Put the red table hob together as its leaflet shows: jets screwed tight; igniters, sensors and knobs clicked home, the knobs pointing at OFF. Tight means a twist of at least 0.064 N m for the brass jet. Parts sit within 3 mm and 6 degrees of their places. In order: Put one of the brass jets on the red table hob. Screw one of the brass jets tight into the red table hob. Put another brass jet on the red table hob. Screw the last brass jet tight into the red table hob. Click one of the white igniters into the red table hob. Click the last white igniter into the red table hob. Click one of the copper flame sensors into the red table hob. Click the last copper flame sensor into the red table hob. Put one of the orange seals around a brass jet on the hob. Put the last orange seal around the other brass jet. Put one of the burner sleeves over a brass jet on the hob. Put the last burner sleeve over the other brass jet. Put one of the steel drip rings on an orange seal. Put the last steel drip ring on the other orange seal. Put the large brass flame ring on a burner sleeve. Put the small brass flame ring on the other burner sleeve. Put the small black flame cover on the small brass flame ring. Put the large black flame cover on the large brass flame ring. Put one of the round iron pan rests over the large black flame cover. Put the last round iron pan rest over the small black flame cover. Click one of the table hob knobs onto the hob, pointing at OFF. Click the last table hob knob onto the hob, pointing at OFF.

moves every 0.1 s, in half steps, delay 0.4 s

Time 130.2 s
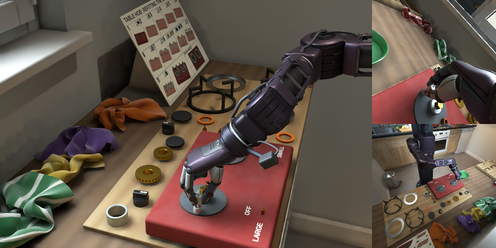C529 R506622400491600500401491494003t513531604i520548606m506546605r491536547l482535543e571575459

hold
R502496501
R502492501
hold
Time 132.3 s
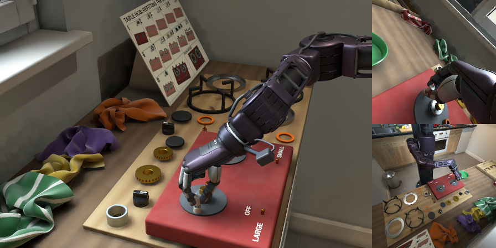C529 R506623400492600495401491495003t513531604i520548605m505545605r491536547l482535543e572577460

R501494498
R501492498
R501492498
hold
hold
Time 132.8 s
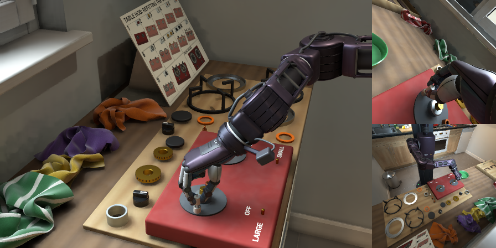C529 R506623400492600495401491495003t513531604i520548605m505545605r491536547l482535543e572577460

hold
hold
hold
R503500499
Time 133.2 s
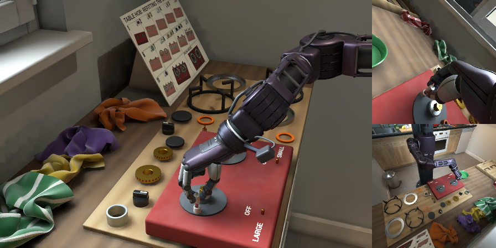C529 R506622400492600495401491495003t513531604i520548605m505545605r491536547l482535542e571576460

hold
hold
hold
R502502501
R501504503
R501504504t500512496m500495498
R499504502
R500504500
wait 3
